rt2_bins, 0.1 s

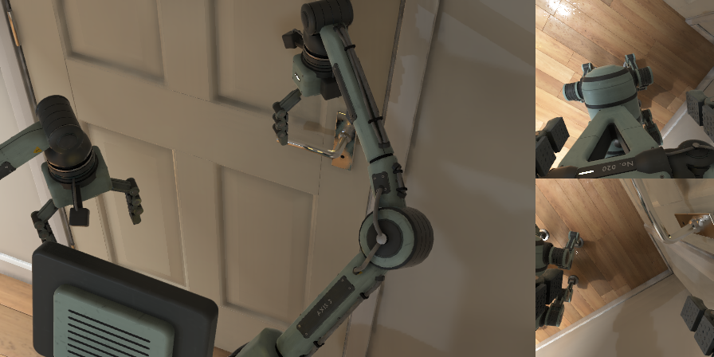R 396 -481 1155, 0 0 -100, 0 -100 0, 116. L 334 -80 1147, 0 -5 -100, 2 -100 5, 115. Camera -481 -2 2200, 59 -26 -76, -39 -92 1

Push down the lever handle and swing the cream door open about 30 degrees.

0 116 121 128 128 128 128 0 136 111 122 112 127 132 88
